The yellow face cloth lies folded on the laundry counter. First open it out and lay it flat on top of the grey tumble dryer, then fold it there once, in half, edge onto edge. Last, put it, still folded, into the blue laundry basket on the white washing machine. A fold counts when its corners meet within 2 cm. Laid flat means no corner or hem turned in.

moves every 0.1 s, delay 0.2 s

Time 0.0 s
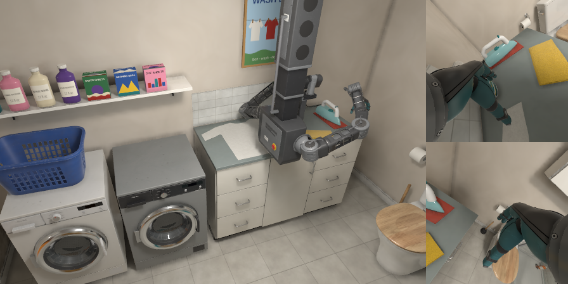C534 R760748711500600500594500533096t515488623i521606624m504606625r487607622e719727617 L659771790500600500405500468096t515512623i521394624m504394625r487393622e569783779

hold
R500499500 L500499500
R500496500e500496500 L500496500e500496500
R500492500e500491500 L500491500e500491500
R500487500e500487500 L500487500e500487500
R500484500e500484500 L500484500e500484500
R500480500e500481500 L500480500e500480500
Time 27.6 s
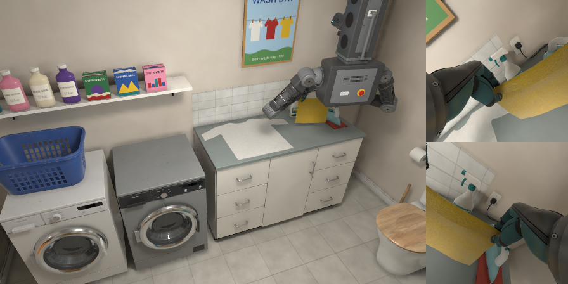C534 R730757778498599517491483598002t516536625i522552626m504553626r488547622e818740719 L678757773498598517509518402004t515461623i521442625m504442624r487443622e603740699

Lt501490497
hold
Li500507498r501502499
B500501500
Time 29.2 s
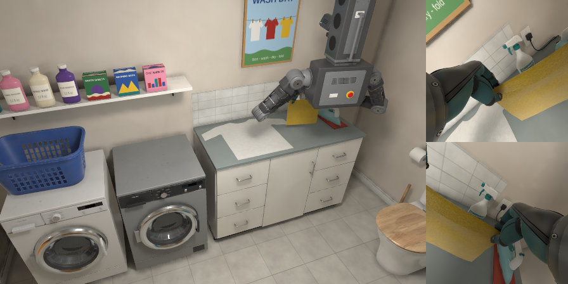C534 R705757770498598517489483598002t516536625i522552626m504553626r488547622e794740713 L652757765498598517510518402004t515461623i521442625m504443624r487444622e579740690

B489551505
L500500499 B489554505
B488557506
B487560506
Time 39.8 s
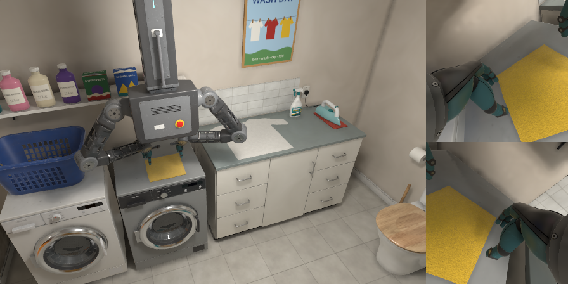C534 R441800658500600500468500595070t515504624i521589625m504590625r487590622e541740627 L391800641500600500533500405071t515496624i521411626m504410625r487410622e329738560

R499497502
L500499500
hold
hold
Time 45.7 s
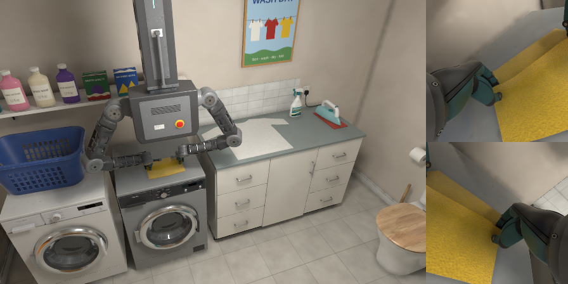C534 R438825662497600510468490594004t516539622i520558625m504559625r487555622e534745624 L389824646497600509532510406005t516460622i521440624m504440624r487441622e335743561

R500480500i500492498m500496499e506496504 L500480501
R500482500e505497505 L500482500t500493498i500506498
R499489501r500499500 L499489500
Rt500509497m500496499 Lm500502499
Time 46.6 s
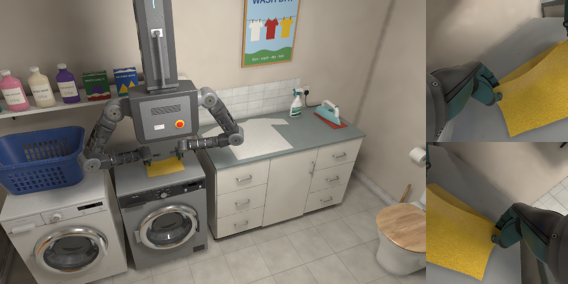C534 R438815663497599510468490594004t516538623i520557625m504558625r487553622e536744626 L389815646497600509532510406005t516460622i521440625m504441624r487443622e332741560

R499494505 L499494505501500500500t500492497
R497487511501500501500 L496487511502500500500
R495480518502500501500 L493480517502500501500e493498509
R493475522503500501500 L492475521502500501500e493498511
R492472524503500501500 L492473524503500501500e494498511
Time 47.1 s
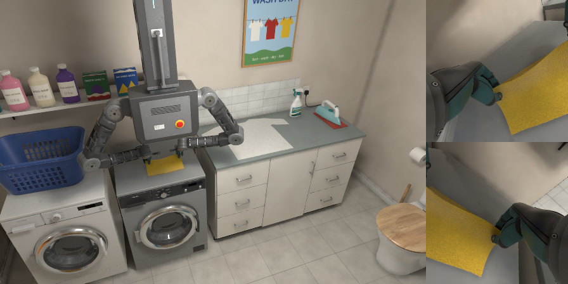C534 R437810667496599511468489594004t516538623i520557625m504558625r487552622e536743628 L387810650496599511532512406004t516460622i521440625m504441624r487443622e331741562

R493472524503500501500 L492473524503499501500e495498511
R493473524503500501500 L492474524503500501500t500493498e495499512
R492476525503500501500 L491477525503500501500e496500512
R491481526504500501500 L490482526504500501500e497501513
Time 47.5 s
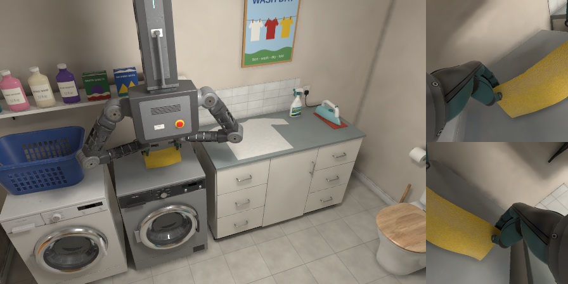C534 R434799677495599515468484593004t516539623i520557625m504558625r487552622e535743633 L384799660495599515532516406004t516460622i521440625m504441624r487443622e329740567

R491487529504500501500 L491487528504500501500
R491492530505500501500 L491492529505500502500i500507498r500502499
R491494529505500502500 L490494529505500502500
R492497524505500502500 L492497524505500502500t500493498
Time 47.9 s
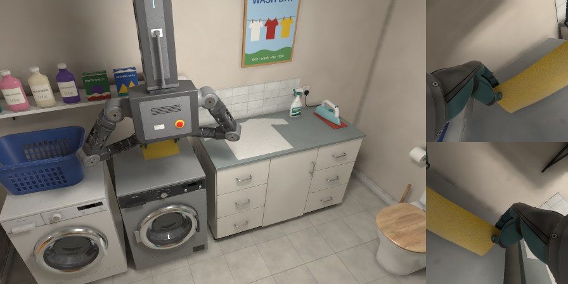C534 R430793689493598521468478592004t516539623i520557625m504558625r487552622e532744638 L380793672493598521531522408004t516459622i521440625m504441625r487443622e328741572

R495502517506500502500 L494502517506500502500
R500512502507500502500e501500496 L499512501507500502500
R505519486506500502500e505500488 L504519487506500502500t500493497
R508522475505500502500i500491497e508501483 L508522475505500501500m500504499
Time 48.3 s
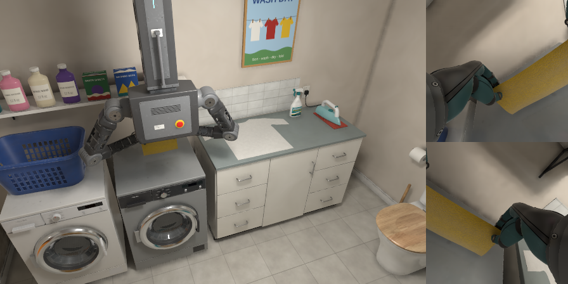C534 R427792697491596528469471591003t516539623i520558625m504558625r487552622e529745640 L377793679490596528530529409004t516459622i521439625m504441625r487443622e329742575

R509521472 L510521472504500501500
R510520470502500501500 L510520469e504499483
R510520469502500500500 L511519469502500501500e504498484
R510520469502500500500 L509520470e505499484
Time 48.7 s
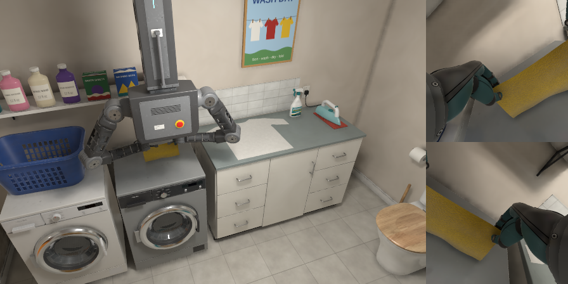C534 R431802685488594533470465589003t517539623i521558625m504558625r487552622e533745632 L381802668489593534530536411004t516459622i521440625m504441625r487443622e332742567

R509521470502500501500 L510522470502500500500e506501485
R509522472502500501500 L510522472502500500500
R509522474502500501500 L509522473502500501500
R508521475502500501500 L508521475502500501500t500492498
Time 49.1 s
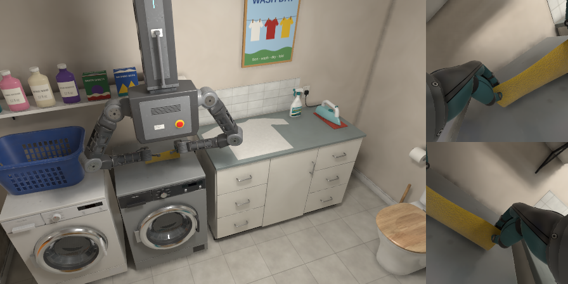C534 R435811673488592536471462588003t517539622i521558626m504558625r487552622e535745625 L385811656488592537530539413004t516459622i521440625m504441625r487444622e334742560

R508521476502500500500 L508520476
R507518479502500500500t500509497 L507518479501500500500
R506515482 L506516481501500500500i499508497r500502500
R505512486 L505512486501500501500t500492497
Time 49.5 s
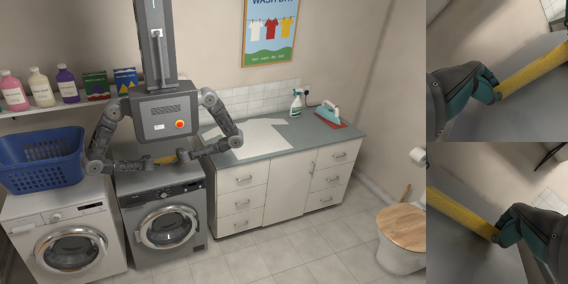C534 R438819663487591539471459586003t517539623i521558625m504558625r487552622e535745619 L388819646487591539529541413004t516459623i521440625m504441625r487443622e338743556

R503509489501500500500t500508498i500492497 L503508490501500501500
Rt499506499i500493498 Lt500493498i500507498
R500501500t499505499i500494498m500497499 Lt500493498
R500499503t499502499i500496498m500499499r500502500 L499499502t500497499i500505499m500501499r501500500
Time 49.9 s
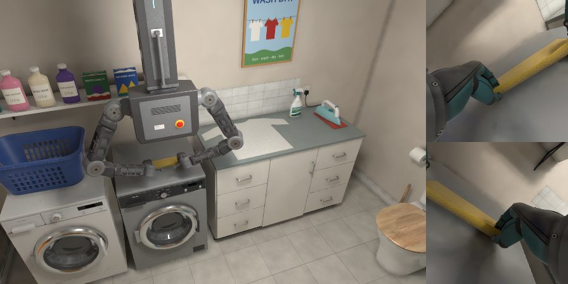C534 R440823659487591540471458586004t517539623i521558625m504558625r487552622e535745617 L390823642486591540529542414004t516460623i520440625m504442625r487444622e340744555

R500499503t499495500i500502499m500503499r500508500 L499498503t499505501i500499500m500497500r501495500
R499499502t498492501i500505500m500505500r500508499 L499498503t499509501i500497500m500495500r501492499
R499499502t498490501i500508500m500507500r500508499 L499498502t499512501i500493500m500492500r500491499
R499498502t499491501i500507500m500506500r500509500 L499498501t499510500r500492500
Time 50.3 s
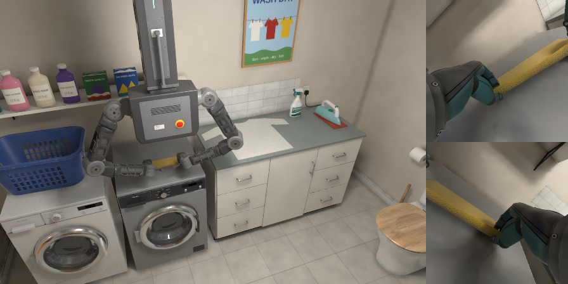C534 R440823659487591540471458586010t516535623i521560625m504560625r487558622e535745617 L390822642486591540529542414010t516464624i521439625m504439625r488440622e339744555

R500498501t500493500i500507500m500506500r500509501 L500498500t500507500i500494500m500494500r500494500
R502497496m500505500r500507501 L502497496t500504500i500496500r500495500
R503495490t500495500i500506500m500506500r500507500 L503496491t500505500i500495500m500495500r500495500
R504494486 L504495487r500496500
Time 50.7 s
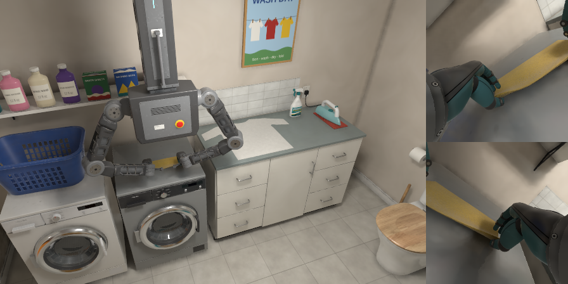C534 R440822660487591540471458586026t515526624i521568625m504567625r487567622e535745617 L389822643486591540529542414027t515474624i521433625m504432625r488432622e339743555

R504494486t500494500i500505500m500505500r500506500e506496499 L505493486t500506500i500495500m500494500r500495500
R504491487498500500500 L505491487498500499500r500496500
R503486492495500499500t500494500i500505500m500505500r500505500 L503487491495500498500t500506500i500494500m500494500r500494500e492494496
R501479497490500497500 L500479498491499497500r500496500e487492498
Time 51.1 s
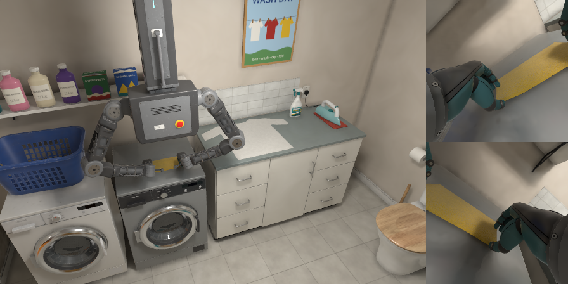C534 R442820654487591540471458586037t515521624i521573625m504573625r487574622e537744616 L391819637487591540529542414037t515479624i521427625m504427625r488426621e339742552

R500473503486500495500t500494500i500506500m500506500r500505500 L499472502487499496500t500506500i500494500m500495500r500495500e486491500
R499469505484500495500t500496500 L498469505484500495500
R498469504484500495500t500496500i500504500m500504500r500504500 L498470505484500495500t500504500i500496500m500496500r500496500
R497474503487500496500 L499475505487501496500
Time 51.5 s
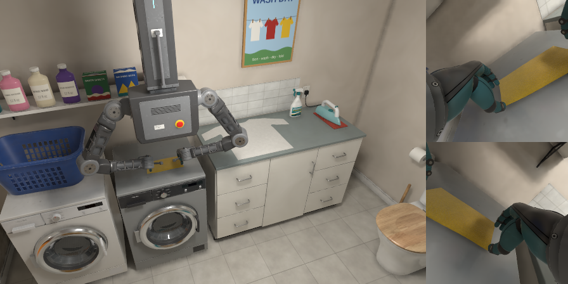C534 R442809653492597522469477592050t515514624i521580625m504580625r487580622e542740618 L392808636492597522532524408051t515486624i521420625m504420625r488420622e333738551

R499482503491500497500 L499482503491501497500
R500491501495500498500 L499491501495500498500
L500497500
hold
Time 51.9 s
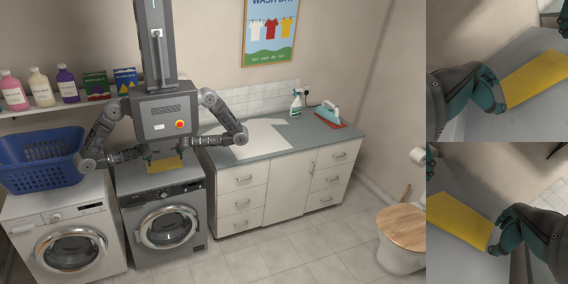C534 R442801654497600508468491594054t515512624i521581625m504582625r487582622e543740621 L391801637497600508532509406055t514488624i521418625m504418625r488418621e330737553

hold
R504500502 L502501501500503500500
R510501505 L505501503500506500500
R518502509499501500500 L509501505499510501500
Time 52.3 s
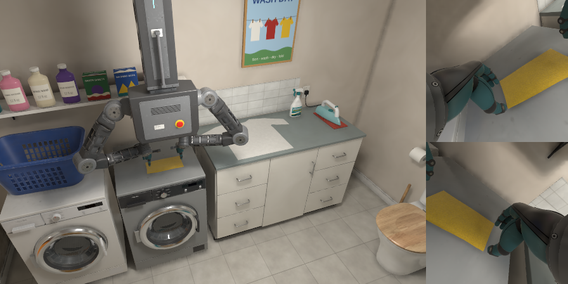C534 R442801654497600508468492594054t515512624i521581625m504582625r487582622e543739621 L392801637498600508531508405055t514488624i521418625m504418625r488418621e330737553

R524502511498501499500 L512502507499514501500
R529502513e522479513 L514502508499517501500
R531502514498500499500 L515502508498518501500
R531502515498501499500 L516501508498519500500
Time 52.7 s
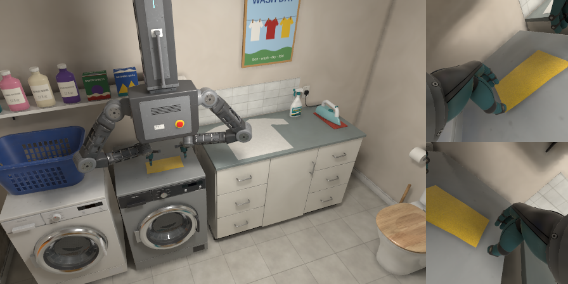C534 R450801657498600506469494595054t515512624i521581625m504582625r487582622e548735623 L396801639497600507515508401055t514488624i521418625m504418625r488418621e329737556

R531503513498501500500 L515501508498519500500
R531503513498501500500 L514502507498519501500e492500521
R532503514 L516502508498519501500
R530503514498501499500 L516502509498519501500
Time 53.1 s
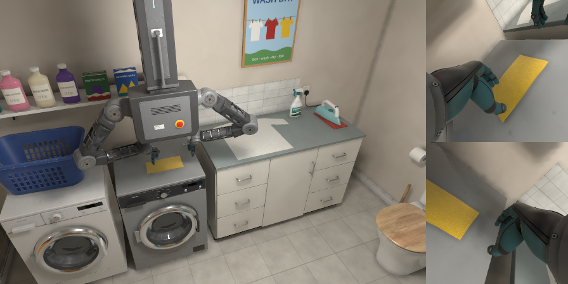C534 R465803664499600503470497595054t515512624i521581625m504582625r487582622e559722629 L403802642498600505485505401055t514488624i521418625m504418625r488418621e326738565

R530503513 L516502508498519500500t501502500i500499500m500499500r500499500
R527503512498500499500 L517502509499519500500
R522502510 L519502510499519500500t500503500i500497500m500497500r500497500
R517501507 L522502511498518500500r500497500
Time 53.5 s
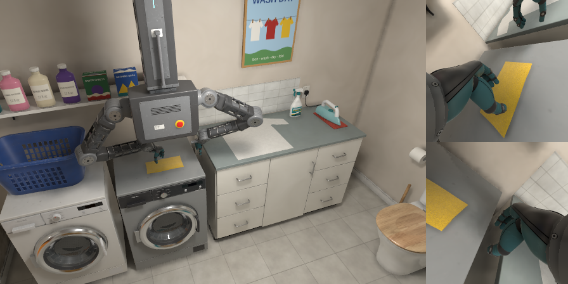C534 R477804669500600501471499596054t515512624i521581625m504582625r487582622e565712633 L409803646498600503458502409057t515489624i521418625m504417625r488417621e324738574

R513501506 L522502512498518501500t500504500i500495500m500496500r500495500
R511501505 L523502511498519501500
R510501504 L523503511498519501500t500505500i500495500m500495500r500495500
R511501504 L523503512498519500500i500497500r500497500
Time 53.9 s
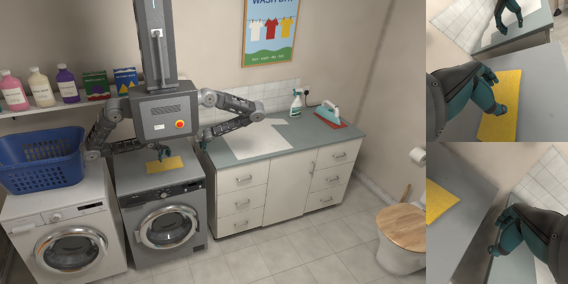C534 R483805672500600500471500596054t515512624i521581625m504582625r487582622e567706635 L419804650497600501435499424064t515493624i521413625m504414625r488413622e327740587

R511501504 L524503512498519500500t500505500i500496500m500495500r500496500e509497539
R510501505 L523502512498518500500e511496540
R510501505 L523502512498518501500t500504500i500496500m500496500r500496500
R510501504 L522502511498518501500
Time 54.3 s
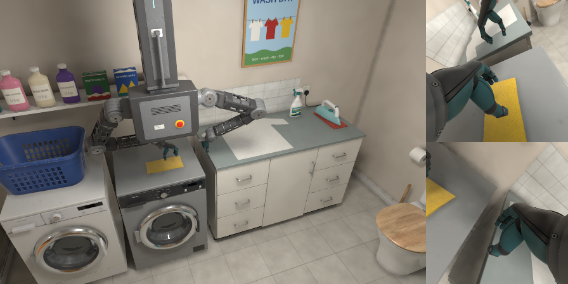C534 R488805674500600500471500596054t515512624i521581625m504582625r487582622e568702636 L428805655496600500417497444074t515497624i521409625m504408625r488408622e331740603

R509501504 L521502510499516500500t500503500i500497500m500498500r500497500
R507501503 L516502507499512500500
R505500502 L510502505499508500500
L505500503499504500500
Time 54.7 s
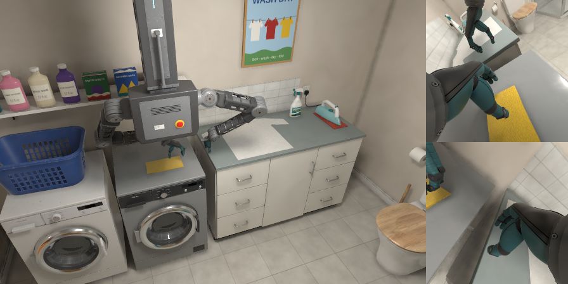C534 R491806676500600500471500596054t515512624i521581625m504582625r487582622e569700637 L436806659495600499407495463080t515500624i521406625m504406625r487405622e335738614

hold
hold
hold
L500505500
L500510500
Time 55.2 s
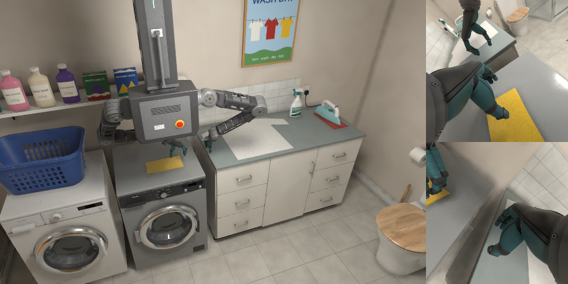C534 R492806676500600500471500596054t515512624i521581625m504582625r487582622e569699637 L438806660495600498405494468081t515501624i521405625m504406625r487405622e338737618

L500517499
L500522500
L500526500
L500525500
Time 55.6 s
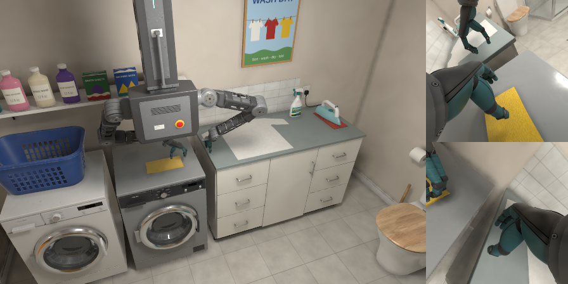C534 R492806676500600500471500596054t515512624i521581625m504582625r487582622e569699637 L438812660495600498405494468081t515501624i521405625m504406625r487405622e340739617

L500521499
L500517500
L500512500
L500509500
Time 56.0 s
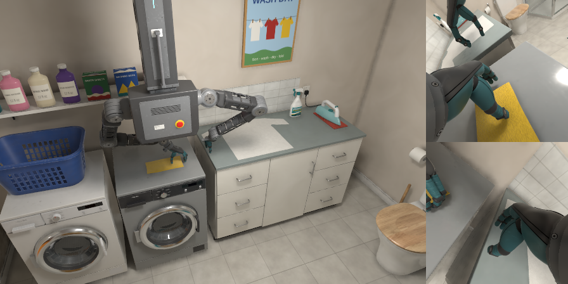C534 R492806676500600500471500596054t515512624i521581625m504582625r487582622e569699637 L438821660495600498405494468081t515501624i521405625m504406625r487405622e343741616

L500506500
L500504500
hold
hold
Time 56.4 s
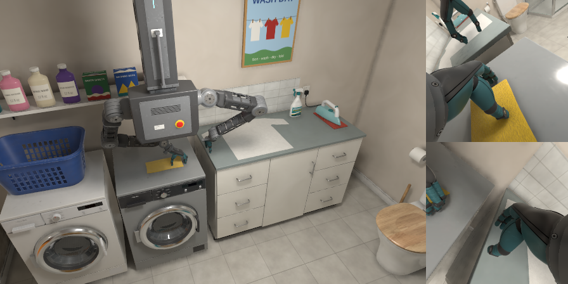C534 R492806676500600500471500596054t515512624i521581625m504582625r487582622e569699637 L438825660495600498405495468081t515501624i521405625m504406625r487405622e344741616

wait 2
Lt500498500m500501500r500504500
L498501499t500493501i500503500m500502500r500506500
L497501499t500494500i500505500m500505500r500504500
L497501499500501500500i500505500r500502500
L497501499t500494500i500501500m500502500r500503500
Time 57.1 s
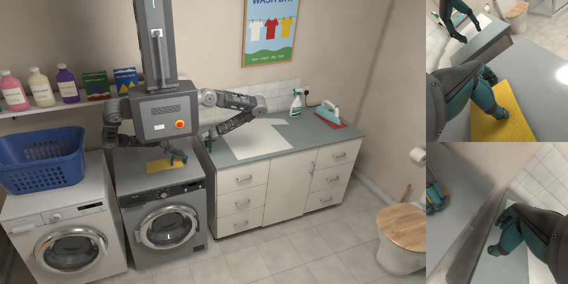C534 R492806676500600500471500596054t515512624i521581625m504582625r487582622e569699637 L437825660495600498405494468078t515500624i521407625m504407625r488409622e344741616

L497501499500500501500i500504500m500503500
L497501499t500494500i500503500m500502500r500506500
L497501499t500495500i500504500m500505500r500504500
L497501499i500501500m500501500r500504500
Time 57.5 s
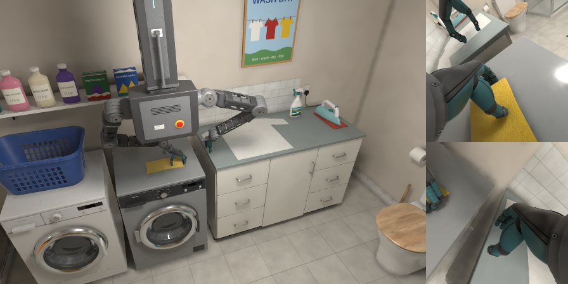C534 R492806676500600500471500596054t515512624i521581625m504582625r487582622e569699637 L436825660493600498405493468070t515495624i521411625m504411625r488412622e343741616

L497501499500500500500t500490500i500505500m500503500r500503500
L497501499t501485500i500508500m500504500r500504500
L496501499500500501500t501484499i500509500m500505500
L497501499t501485499i500508500m500506500r500504500
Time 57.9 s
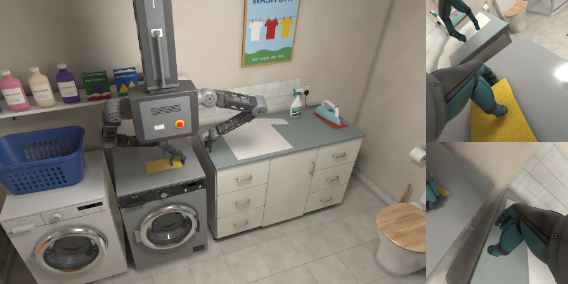C534 R492806676500600500471500596054t515512624i521581625m504582625r487582622e569699637 L435825660493600498405493468064t515492624i521414625m504414625r488416622e342741616

L497501499t501487498i500508499m500506499r500505500
L497501498499500501500t501489498i500507499m500507499r500507500
L497501498t501490499i500507499m500507500r500507500
L498501499t501492499i500506499m500506500r500506500
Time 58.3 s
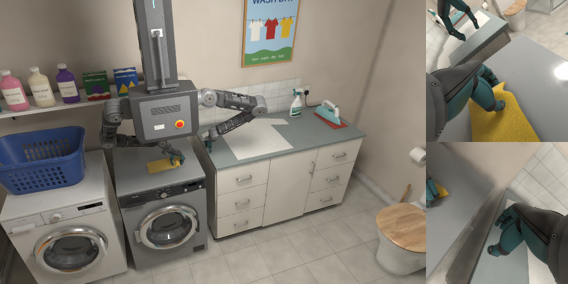C534 R492806676500600500471500596054t515512624i521581625m504582625r487582622e569699637 L434825659492600498406491468041t515478623i521424625m504420625r488421622e341741615

L497501499500500501500t501493499i500505499m500505500r500505500
L497501499500500502500t501493499i500505500m500505500r500505500
L497501499499500502500t500494499i500504500r500505500
L497501499t500494499i500504500m500503500
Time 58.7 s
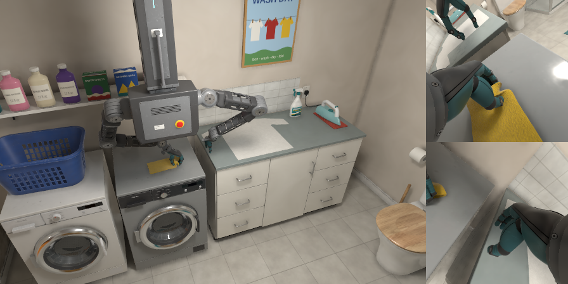C534 R492806676500600500471500596054t515512624i521581625m504582625r487582622e569699637 L433825659490599497406489469024t516469622i521432624m504429624r488429622e341741615

L497501499499500502500t500493498i500505499m500503499r500505500
L496501499499500503500i500505499m500503500
L497501499499500503500t501494499i500505499m500503500
L497501499499500503500i500505499
